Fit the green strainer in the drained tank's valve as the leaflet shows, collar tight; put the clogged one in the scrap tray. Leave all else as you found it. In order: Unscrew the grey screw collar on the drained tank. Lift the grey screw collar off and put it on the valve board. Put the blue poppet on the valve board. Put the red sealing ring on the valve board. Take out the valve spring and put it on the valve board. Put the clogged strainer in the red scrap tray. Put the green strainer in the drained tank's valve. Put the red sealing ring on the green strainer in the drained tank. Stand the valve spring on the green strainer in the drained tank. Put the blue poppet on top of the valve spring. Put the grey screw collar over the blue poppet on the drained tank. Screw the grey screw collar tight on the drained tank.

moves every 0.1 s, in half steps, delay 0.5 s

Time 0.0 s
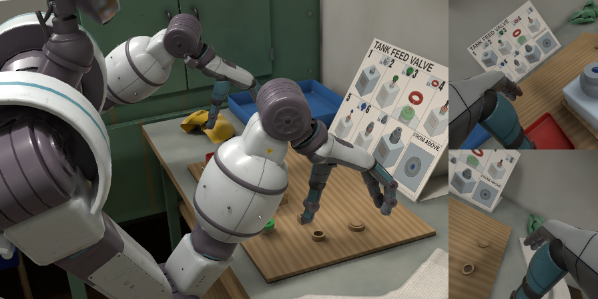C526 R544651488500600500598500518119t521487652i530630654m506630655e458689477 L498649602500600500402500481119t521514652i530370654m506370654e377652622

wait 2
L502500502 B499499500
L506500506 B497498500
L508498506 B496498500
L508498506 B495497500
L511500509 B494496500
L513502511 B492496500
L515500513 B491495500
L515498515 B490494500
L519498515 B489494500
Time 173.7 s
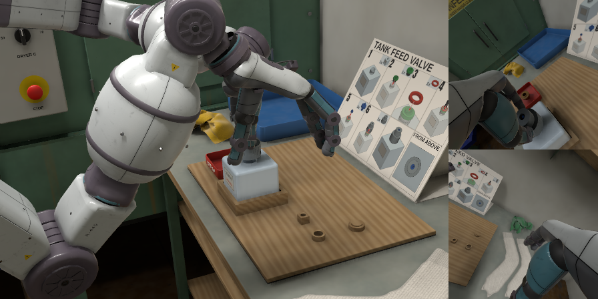C526 R513605461500600499598500517119t521487652i530630654m506630655e421639448 L503642560501600500517500401021t522471654i523415655m509446592e416575599

L502500500498596498500t501485497i502515497m500500496
L502500500498604498500m500500496
L500500500496608498500m500500496e398452540
L500500500496608498500
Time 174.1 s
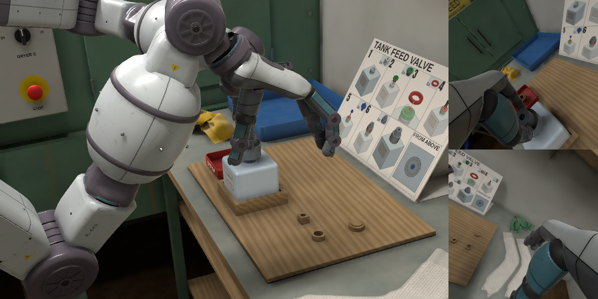C526 R514605461500600499598500517119t521487652i530630654m506630655e421639448 L503642560500600501502501400018t522470653i523418655m509446592e413573601

L500500500494598496500i502514496m500500496
L500500500494584496500
L500500500494576498500m500500496
L502500500496568498500e484472505
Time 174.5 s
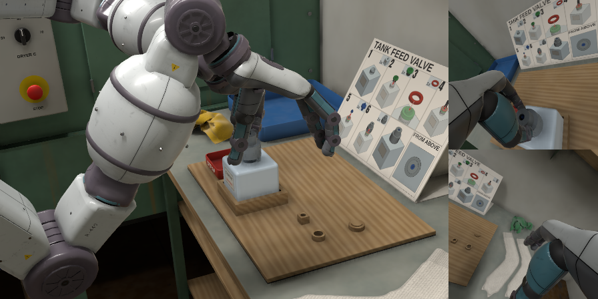C526 R513605461500600499598500518119t521487652i530630654m506630655e421639448 L504642560499600501439500421017t521470653i523419655m509446586e398565609

L502500500496558498500m500499498
L500500500496554500500
L500502500496554500500
L502500500498554500500
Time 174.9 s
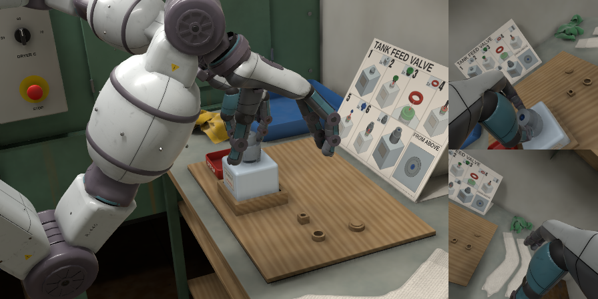C526 R513605461500600499598500517119t521487652i530630654m506630655e421640448 L504642560500600501402500481017t521470653i523419655m509446582e383558614

L502500500498554500500
L500500498498554500500
L500500498498554500500
L502500498498562500500t503485496m500499500e536528490
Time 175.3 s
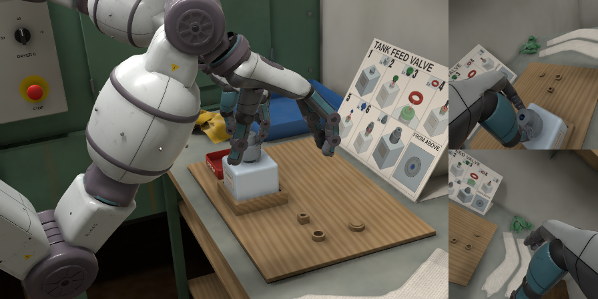C526 R513605461500600499598500517119t521487652i530630654m506630655e421639448 L504642560500600501404500527017t521469653i523418655m509445579e380553615

L502500498500570500500t503487497i502512497
L500500498500562502500t501495499i501505499
L500500500500548502500t499500500i500499500m500501500
L500500500498528502500t499501500
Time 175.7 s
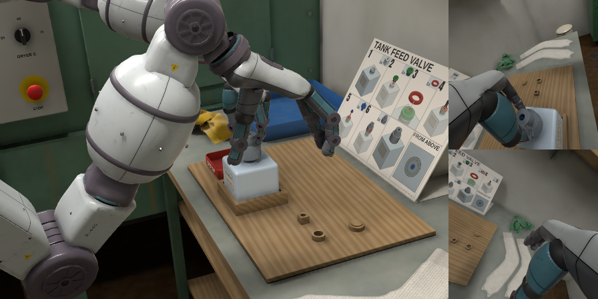C526 R513605461500600499598500517119t521487652i530630654m506630655e421639448 L504642560500600500422500563017t521469653i523419655m509445579e384554614

hold
Lt499500500i500499500
Lt499502500i499498500
L500502500502482500500t499505500i499493500m500500503
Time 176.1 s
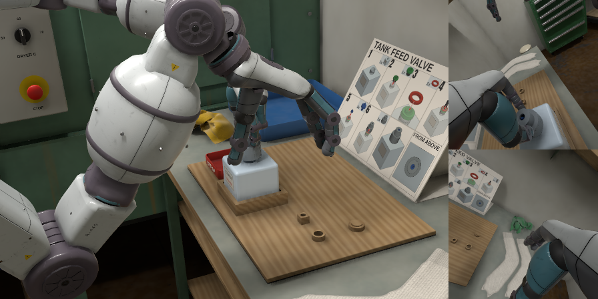C526 R513605461500600499598500517119t521487652i530630654m506630655e421640448 L504642560501600500459500591018t522470653i523418655m509444579e392559612

L500502500502460500500t500509500i499491500m500500507
L498500502500444500500m500500507
L498498502500436500500t501502500m500500508
L498500502500434500500t501498500m500500507
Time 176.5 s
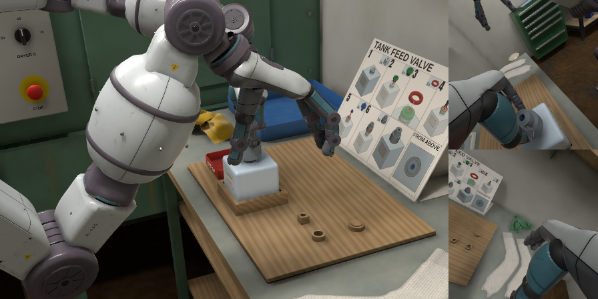C526 R513605461500600499598500517119t521487652i530630654m506630655e421639448 L504642560500600499470501595021t521472653i523417655m509445579e395561611

L500500500500438500500
L500500500502442498500t500498500m499500503
L500500500502444498500
L498500500500444498500m500500501
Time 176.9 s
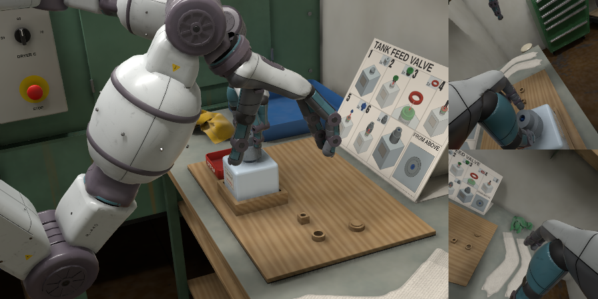C526 R514605461500600499598500517119t521487652i530630654m506630655e421639448 L505642560499600500447500585033t521480653i522408655m509445585e389559612

L498500500500442500500
L500500500502442500500
L502500500502442498500
L500500502502436498500
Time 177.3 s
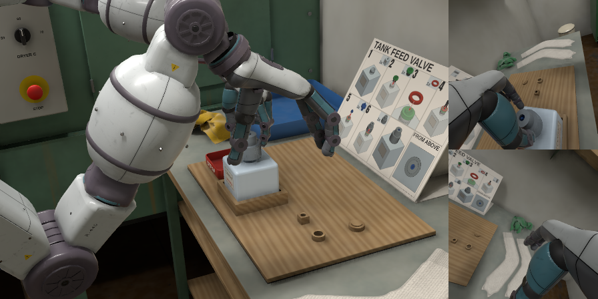C526 R513605461500600499598500517119t521487652i530630654m506630655e421639448 L504642560499600500415499552031t522478653i522407655m509445592e382556614

L500498502504428500500
L500498500504420500500e544524490
L500500500504410500500
L500500502504398502500
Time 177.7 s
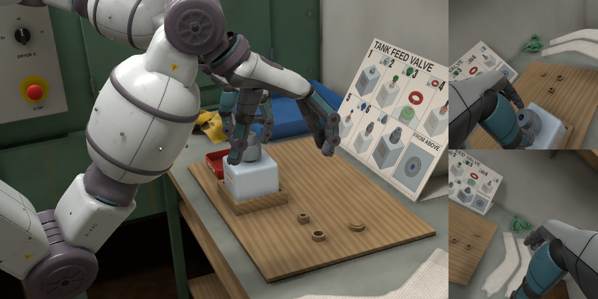C526 R513605461500600499598500517119t521487652i530630654m506630655e421639448 L504642560499600499401499513031t521478653i522407655m509445593e380557614

L498502498504392502500e598550465
L500500498504390502500
L500500498504400504500
L500500498504412504500e582542456
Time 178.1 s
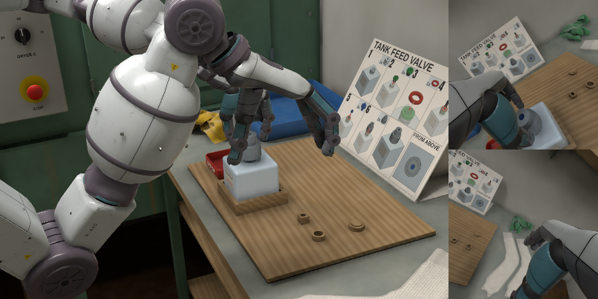C526 R513605461500600499598500517119t521487652i530630654m506630655e421639448 L504642560500600498408500462031t521478653i522407655m509445593e384561613

L498498498504432504500
L498498498504450504500e547514473
L500500500504472504500
hold
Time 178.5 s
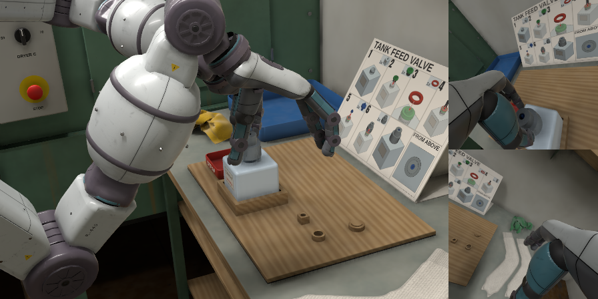C526 R513605461500600499598500517119t521487652i530630654m506630655e421640448 L504642561502600498461499408031t521477653i522407655m509445593e401570607

L500502500
hold
hold
Le502490502
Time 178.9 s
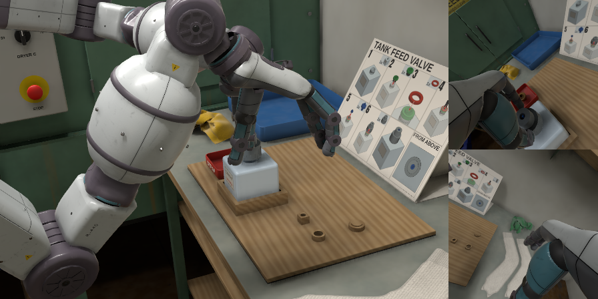C526 R513605461500600499598500517119t521487652i530630654m506630655e421640448 L503642560501600499513499401031t521477653i522407655m509445593e414577600

L500500502t500499500i500503500
Lt500495500i501506500e502488504
Li501507500
Lt500495500i501507500
